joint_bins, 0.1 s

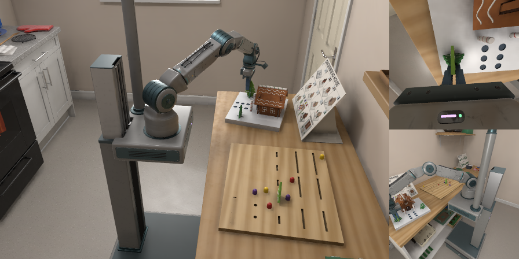R joints -47 63 20 58 -21 62 80, 440 559 84, 0 0 -100, -24 -97 0, 6. Torso joints 602. Base. Camera 359 -1272 984, -10 83 -55, 99 11 -1

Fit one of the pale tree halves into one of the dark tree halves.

128 128 128 128 128 127 128 8 128 128 128 128
